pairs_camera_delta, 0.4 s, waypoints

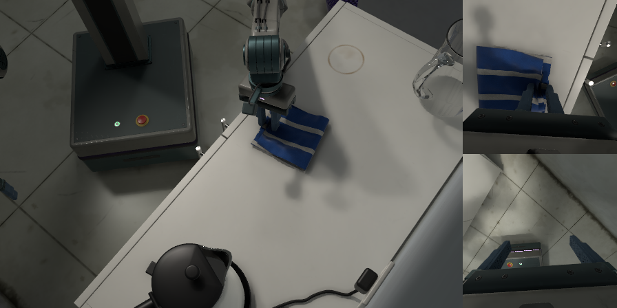R -595 108 1269, 9 41 91, -99 13 4, 110. L 83 -71 1152, 10 57 82, -87 -35 34, 22. Camera 1839, -9 -41 -91

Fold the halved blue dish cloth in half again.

R: position x=+0 y=+0 z=+0 rotation rx=-0.1 ry=+0.1 rz=+0.0 | L: position x=+0 y=+0 z=+0 grip=-14
